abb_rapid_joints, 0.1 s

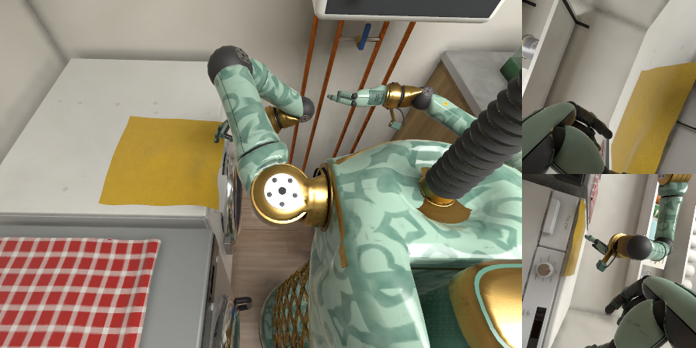R joints 54 36 120 86 136 38 49, 469 8 949, 64 64 -42, -51 77 38, 28, tips 13 11 104, 13 68 106, 5 37 62. L joints 110 25 41 110 -92 -114 152, 326 293 909, -28 49 -82, -20 -87 -45, 31, tips 13 -9 104, 13 -70 105, 5 -37 62. Torso joints 663. Camera -115 217 1439, 56 -1 -83, 1 -100 2
T_ROB_R: MoveAbsJ [54.2,36.2,119.7,86.5,135.7,37.8,48.7], vmax, fine, tool0;
T_ROB_R: g_MoveTo 28.4;
T_ROB_R: Set_thumb [12.7,11.2,104.5];
T_ROB_R: Set_index [12.8,67.8,105.6];
T_ROB_R: Set_middle [5.1,36.6,62.2];
T_ROB_L: MoveAbsJ [110.1,24.7,41.4,110.2,-92.1,-114.2,151.7], vmax, fine, tool0;
T_ROB_L: g_MoveTo 31.4;
T_ROB_L: Set_thumb [12.9,-9.1,104.4];
T_ROB_L: Set_index [13.0,-69.6,105.4];
T_ROB_L: Set_middle [5.5,-36.7,62.0];
Set_torso [662.8];

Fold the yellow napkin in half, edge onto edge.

T_ROB_R: MoveAbsJ [54.1,36.2,119.8,86.4,135.8,37.9,48.6], vmax, fine, tool0;
T_ROB_R: g_MoveTo 28.7;
T_ROB_R: Set_thumb [12.7,10.7,104.3];
T_ROB_R: Set_index [12.7,68.4,105.3];
T_ROB_R: Set_middle [5.2,36.6,62.3];
T_ROB_L: MoveAbsJ [106.1,14.6,35.6,99.8,-84.2,-113.2,155.3], vmax, fine, tool0;
T_ROB_L: g_MoveTo 31.9;
T_ROB_L: Set_thumb [13.3,-8.8,104.3];
T_ROB_L: Set_index [13.0,-69.7,105.4];
T_ROB_L: Set_middle [5.5,-36.8,62.0];
